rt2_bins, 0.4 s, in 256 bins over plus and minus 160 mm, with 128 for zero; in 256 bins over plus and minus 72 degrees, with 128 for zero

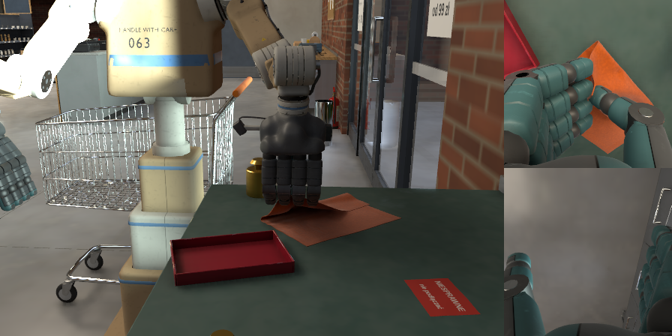R 662 -241 77, 0 0 -100, 0 100 0, 156, tips 0 -96 181, 43 93 184, 14 93 184, -14 93 184, -43 93 184. L 623 414 69, -14 0 -99, -99 0 14, 0, tips 0 14 179, 43 -4 178, 14 -4 178, -14 -4 178, -43 -4 178. Camera 1566 424 401, -96 -9 -28, -9 100 -1

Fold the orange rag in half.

0 128 128 128 128 128 128 0 128 128 128 128 128 128 128 128 128 128 128 128 128 128 128 129 129 127 128 127 131 255 128 128 128 128 128 128 128 128 128 128 128 128 128 128 128
